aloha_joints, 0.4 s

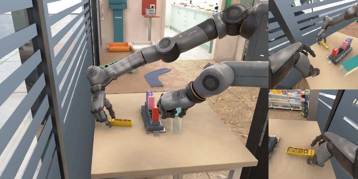R joints 40 55 -79 10 -19 80 102, 518 -511 25, -28 37 -88, 88 47 -8, 28, tips 17 16 124, 26 77 125, 6 44 75, -13 40 67. L joints 79 27 -83 94 81 -35 40, 487 -212 172, -35 -25 -90, -60 80 1, 28, tips 17 -16 123, 26 -77 125, 6 -44 75, -13 -40 66. Torso joints 697. Base. Camera 1042 171 552, -64 -65 -40, -71 70 1
[1.383, 0.464, -1.453, 1.647, 1.413, -0.614, 0.690, 0.29, 0.017, -0.016, 0.123, 0.026, -0.077, 0.125, 0.006, -0.044, 0.075, -0.013, -0.040, 0.066, 0.707, 0.958, -1.378, 0.171, -0.323, 1.396, 1.774, 0.29, 0.017, 0.016, 0.124, 0.026, 0.077, 0.125, 0.006, 0.044, 0.075, -0.013, 0.040, 0.067, 0.697, 0.000, 0.000, 0.000]

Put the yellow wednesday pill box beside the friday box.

[1.380, 0.462, -1.456, 1.644, 1.409, -0.611, 0.690, 0.29, 0.017, -0.016, 0.123, 0.027, -0.077, 0.125, 0.006, -0.044, 0.075, -0.013, -0.040, 0.066, 0.739, 0.968, -1.798, 0.202, 0.091, 1.362, 1.732, 0.29, 0.017, 0.017, 0.124, 0.027, 0.077, 0.125, 0.006, 0.044, 0.075, -0.013, 0.040, 0.066, 0.699, 0.000, 0.000, 0.000]
